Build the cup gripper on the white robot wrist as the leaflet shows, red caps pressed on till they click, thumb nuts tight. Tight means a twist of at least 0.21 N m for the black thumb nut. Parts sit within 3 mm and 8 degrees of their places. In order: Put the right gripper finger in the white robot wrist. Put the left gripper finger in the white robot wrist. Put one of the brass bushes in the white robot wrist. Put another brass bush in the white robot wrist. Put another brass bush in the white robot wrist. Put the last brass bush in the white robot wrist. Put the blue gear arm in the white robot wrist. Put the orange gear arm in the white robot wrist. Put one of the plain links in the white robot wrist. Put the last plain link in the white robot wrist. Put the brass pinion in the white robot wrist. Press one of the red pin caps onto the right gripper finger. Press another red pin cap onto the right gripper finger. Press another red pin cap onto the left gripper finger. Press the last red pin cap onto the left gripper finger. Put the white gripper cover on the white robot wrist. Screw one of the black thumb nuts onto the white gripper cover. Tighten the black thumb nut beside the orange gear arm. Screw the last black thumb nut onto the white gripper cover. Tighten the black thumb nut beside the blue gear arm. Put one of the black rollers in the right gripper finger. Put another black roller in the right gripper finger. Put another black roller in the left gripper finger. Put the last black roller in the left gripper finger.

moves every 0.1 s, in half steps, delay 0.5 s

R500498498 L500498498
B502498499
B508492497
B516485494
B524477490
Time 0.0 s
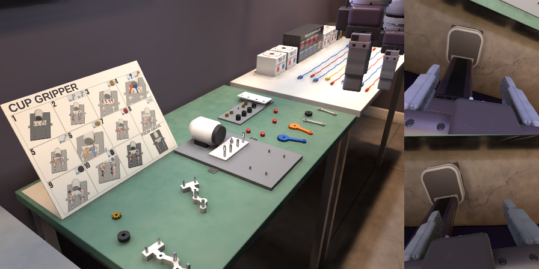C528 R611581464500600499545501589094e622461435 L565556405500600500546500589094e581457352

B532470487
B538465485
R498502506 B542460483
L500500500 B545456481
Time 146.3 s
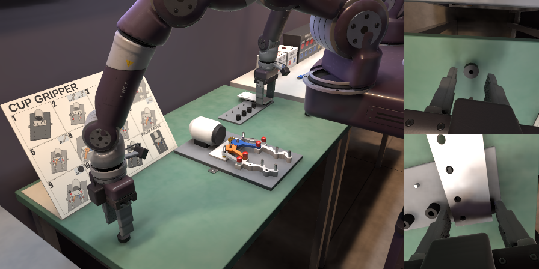C528 R556640578500600500563500578070e576521550 L449633394500600500429500571044e488518401

R502498500500500500490
hold
hold
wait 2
R502478498
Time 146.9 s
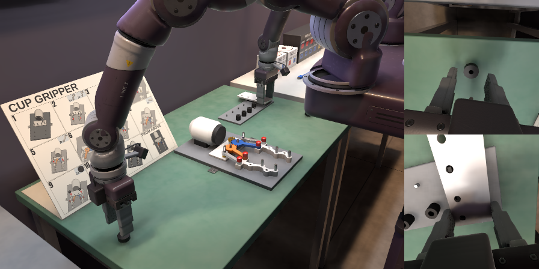C528 R556640578500600500563500578057e576521550 L449633394500600500429500571044e488518401

R502456496500498500500
R497452482500490500500
R490460465500480500500
R482472453498474500500
R479482445498470500500
R477486439500466500500
R475484437500464500500
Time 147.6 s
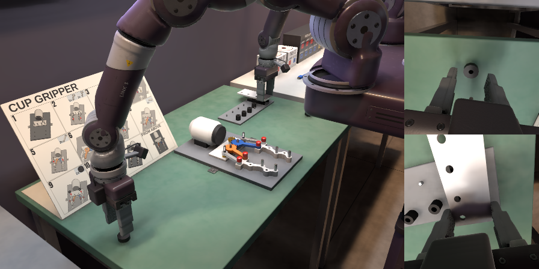C528 R556634578500600500562500579057e576514548 L449633394500600500429500571044e488518401

R475484437498464500500
R477486437498464502500
R477486437498464502500
R477484435500464500500
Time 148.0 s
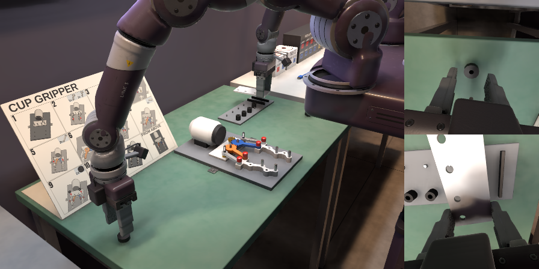C528 R551628567500600500544500590057e571508541 L449633394500600500429500571044e488518401

R475484435500464500500
R475484437498464500500
R475484437498464500500
R475484437498464500500
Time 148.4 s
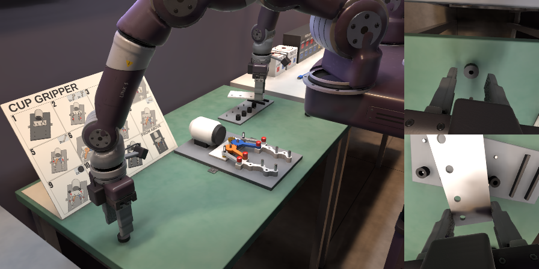C528 R546625553500600500518500598057e566503533 L449633394500600500429500571044e488518401

R477486435498464500500
R477486435500464502500
R477484437500464502500
R475484437498464500500
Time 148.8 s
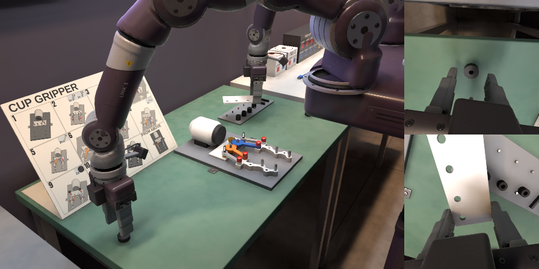C528 R540622539501600500490500600057e562499523 L449633394500600500429500571044e488518401

R475486437498464500500
R477486437498464500500
R475486437498464502500
R475486437498464502500
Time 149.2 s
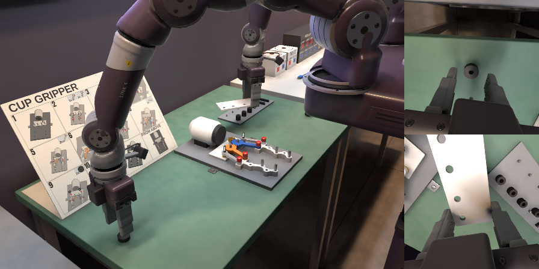C528 R534619525500600501463499593057e559496512 L449633394500600500429500571044e488518401

R479492443500468500500
R480502451500472500500
R486532463498478502500
R493558476498486502500
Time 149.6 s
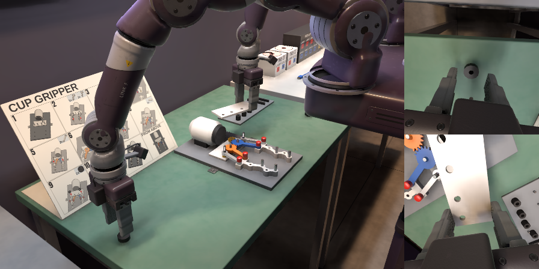C528 R528616511501600500439500580057e556495502 L449633394500600500429500571044e488518401

R496560490
R500546498
R502526500
hold
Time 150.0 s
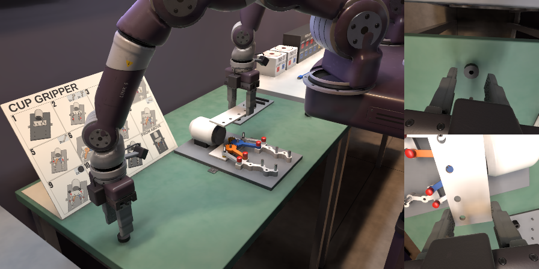C528 R523616499501600501423500563057e553497495 L449633394500600500429500571044e488518401

hold
hold
R506502502
R506506502500498500500
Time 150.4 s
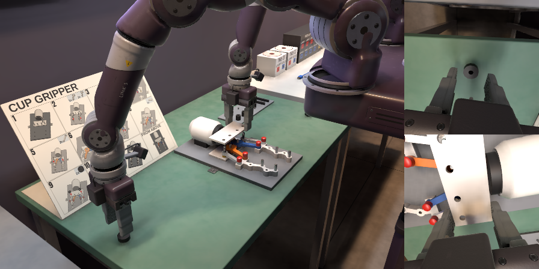C528 R522628497501600500420500560057e549506494 L449633394500600500429500571044e488517401

R506506500
R504504500
R504504500
R502504500
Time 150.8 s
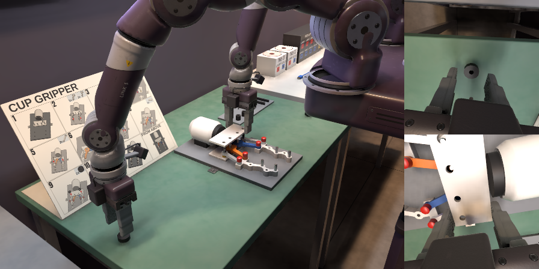C528 R522628497500600500420500560057e549506494 L449633394500600500429500571044e488518401

R502502500
hold
hold
R504504500
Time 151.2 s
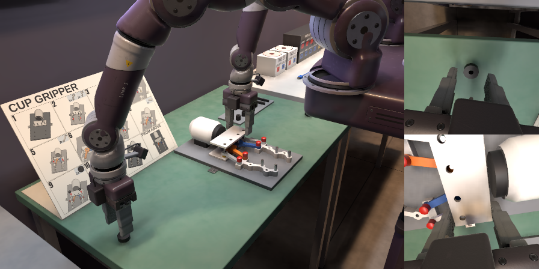C528 R523630497500600500419500559057e549508494 L449633394500600500429500571044e488518401

R504510500
R504514500
R502512500
R502510500
R502508500
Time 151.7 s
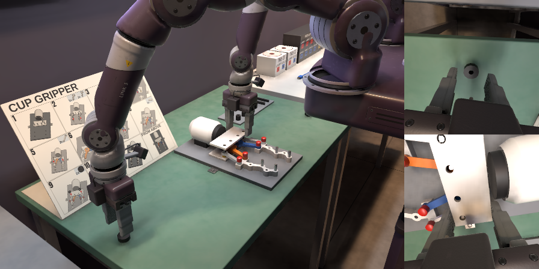C528 R523631497500600500419500559057e549509494 L449633394500600500429500571044e488518401

hold
hold
hold
R504500500500500500510
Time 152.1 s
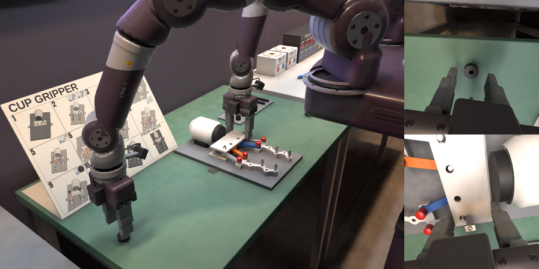C528 R523634497500600500419500559057e548511494 L449633394500600500429500571044e488518401

R504500500500500500506
hold
hold
hold
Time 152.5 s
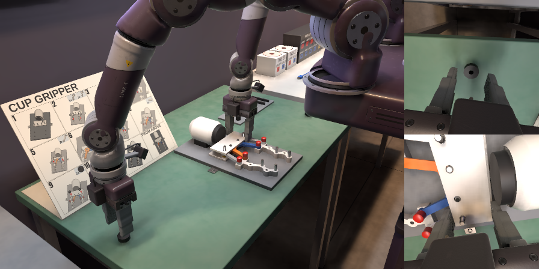C528 R523635497500600500419500559057e548512494 L449633394500600500429500571044e488518401

hold
hold
L506508502
L508520506
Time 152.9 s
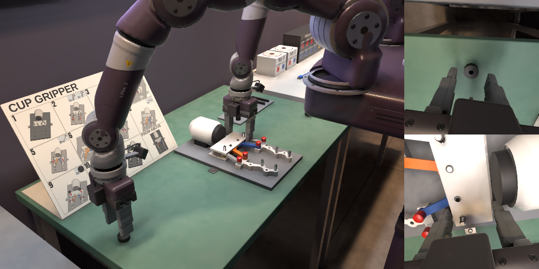C528 R523635497500600500419500559063e548512494 L449633394500600500429500571044e488518401

L508528506500498500500
L506530504
L504526502
R502498500 L502518500
L502506500
hold
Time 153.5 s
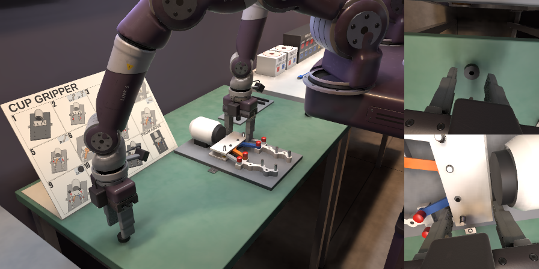C528 R523635497500600500419500559063e548512494 L450636395500600500429500570044e487521401

L504498500500500500460
L504498500500500500460
L502498500500500502461
hold
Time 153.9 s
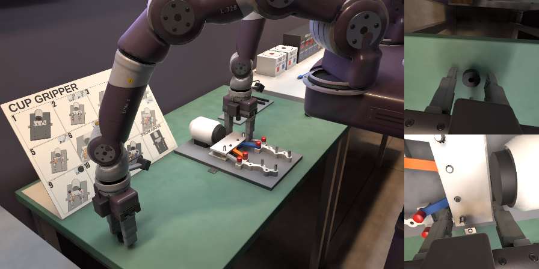C528 R523635497500600500419500559063e548512494 L450642395501600500429500570044e487525401

L502496500500500500500
hold
hold
hold
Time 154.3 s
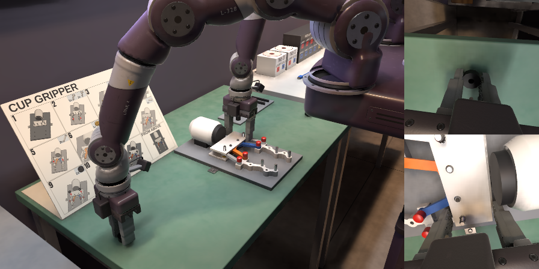C528 R523635497500600500419500559063e547512494 L450642395500600500429500570026e487525401

hold
hold
L506496502
hold
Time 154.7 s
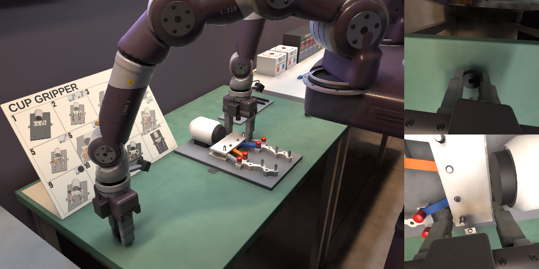C528 R523635497500600500419500559063e547512494 L450642395500600500429500570026e487525401

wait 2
R502476500 L504478502
R504450500 L508458506500498500500
R506426502 L519460519500494500500
R508414504500500500480 L530472533500488500500
R521428515 L540478550500484500500
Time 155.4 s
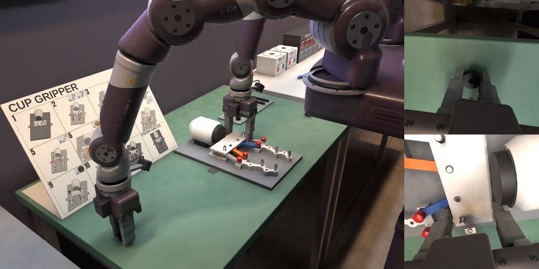C528 R523635497500600500419500559063e547512494 L450641396500600500429500570026e487525401

R541454530500498498500 L549480562500480500500
R560484549500496498500 L557482571500476500500
R575508562500494500500 L560482577502474498500
R583516566500494500500 L562482581502474498500
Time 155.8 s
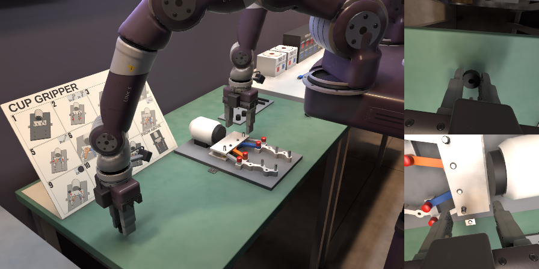C528 R523623497500600500419500559060e552499494 L453635398500600500426500568026e488516404

R587516566 L564484581500474500500
R587518566502496498500 L564484579500474500500
R587518566502494498500 L562482579502474498500
R587518566502494500500 L562484579502474498500
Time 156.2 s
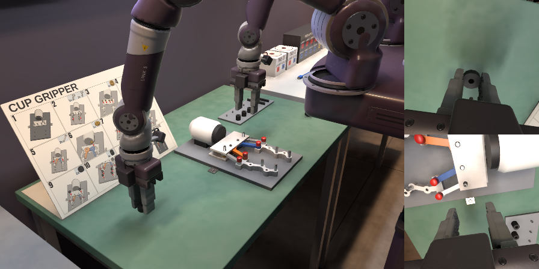C528 R532615505500600500418500557043e559493501 L463631413499600499416500555026e492509415

R585518566500496500500 L564484579502472500500
R583516566500496500500 L564484579500472500500
R583514568500494498500 L562484579500474498500
R583514570502494498500 L562484579502474498500
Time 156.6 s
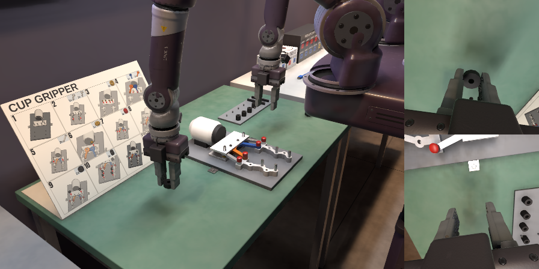C528 R550619519500600500416500554043e564494515 L476628430500600499407500537026e497503428

R583514568502496498500 L562484579502474500500
R577512564502496498500 L560484577500474500500
R567514559502496498500 L557486573500474500500
R548524542502496498500 L547496562502480498500
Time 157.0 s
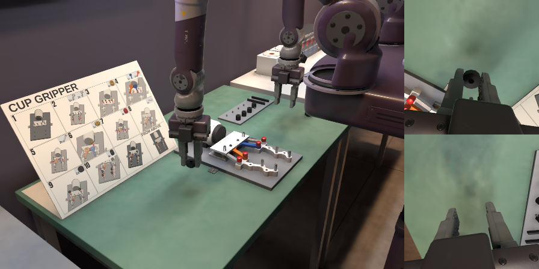C528 R569624533499600499414500551043e576497530 L489624448500600499401500517026e505499443

R527528523 L536506548502484498500
R510518508 L521522529502490500500
L511530515502494500500
L506522504
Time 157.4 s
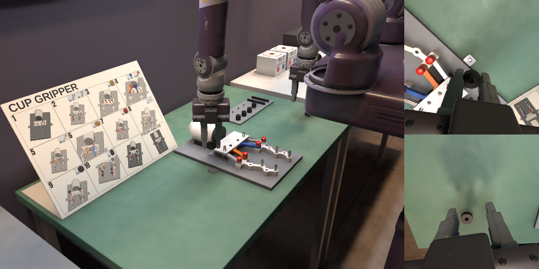C528 R586627546500600499412500548043e591501541 L502621465499600499400499497026e516496456

hold
L500498498500500500500
hold
hold
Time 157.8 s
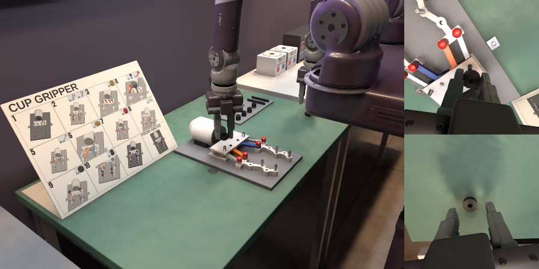C528 R591632551500600499411500546043e594505543 L509624475500600500401500487026e520500463

hold
hold
L500500496
R498498496 L498500496
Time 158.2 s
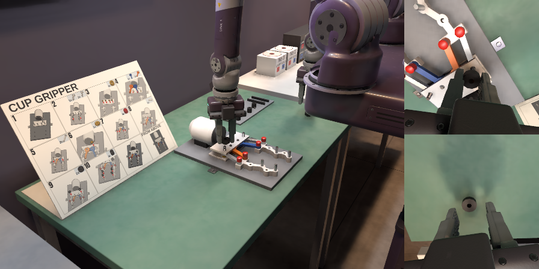C528 R591632551500600500411500546043e595505542 L510626475500600500401500486026e520501463

L498500496
R500498498
hold
hold
L502502496
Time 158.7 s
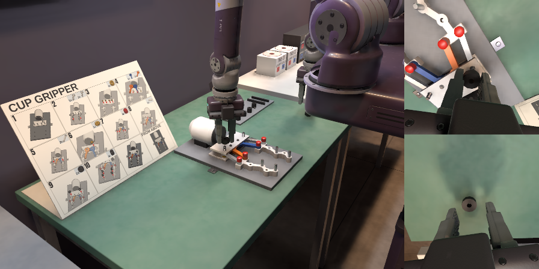C528 R591632551500600500411500546043e594505542 L509626475500600500401500486026e520501463

L502508494
L500508496
L500506498
L500504498
L500504498
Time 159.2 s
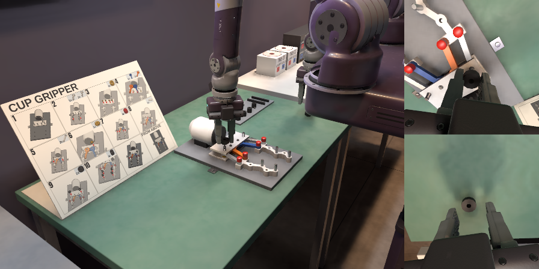C528 R591632551500600500411500546043e594505542 L509626475500600500401500486026e519501463

hold
hold
hold
L502502498
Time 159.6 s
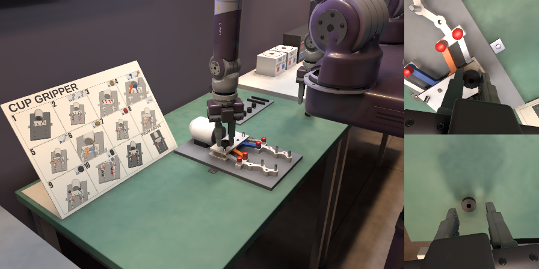C528 R591632551500600500411500546043e594505542 L509628474500600500401500486026e519503463

L502506498
L500508496
L500506496500508500500
L502502498500544500500
L502502498500582500500e500506500
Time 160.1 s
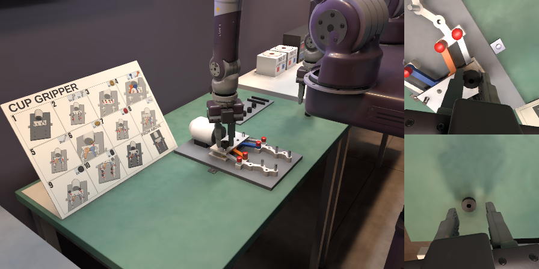C528 R591632551500600500411500546043e594505542 L509629475500600500401500486026e519503464

L502502498500600498500
L502502498500604498500
L502502498500606500500
L502502498500606500500
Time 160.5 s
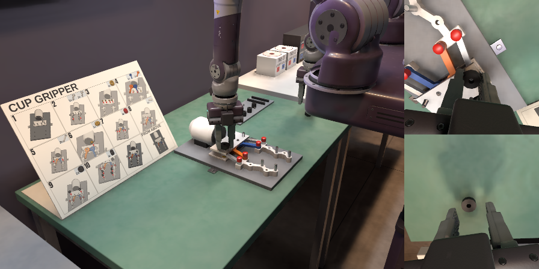C528 R591632551500600500411500546043e594505542 L509630474500600500400500493025e518504464

L502502498500604498500
L502502498500604498500
L502502498500604498500
L502502498500606498500
